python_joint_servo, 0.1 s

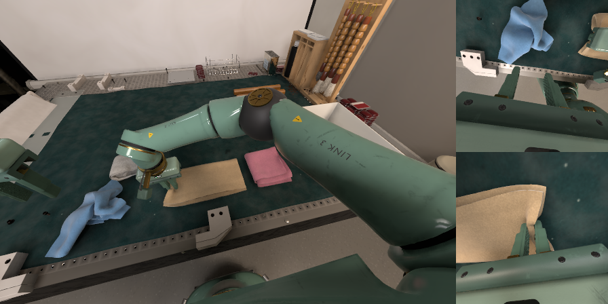R joints 100 -16 -112 66 -109 89 53, 457 113 819, 1 -9 -100, -3 100 -9, 11. L joints 132 73 -107 128 143 -116 88, 385 316 1013, 0 0 -100, -8 -100 0, 42. Torso joints 259. Base. Camera 174 -17 1289, 63 -15 -76, -22 -97 0
right.servo_j([1.752, -0.271, -1.959, 1.158, -1.895, 1.547, 0.929])
right.gripper.move(0.011)
left.servo_j([2.308, 1.272, -1.872, 2.231, 2.503, -2.021, 1.540])
left.gripper.move(0.042)
torso.move(0.259)
base.move(0.000, 0.000, 0.000)

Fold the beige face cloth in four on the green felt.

right.servo_j([1.748, -0.266, -1.963, 1.161, -1.895, 1.545, 0.931])
right.gripper.move(0.006)
left.servo_j([2.309, 1.270, -1.872, 2.230, 2.504, -2.022, 1.541])
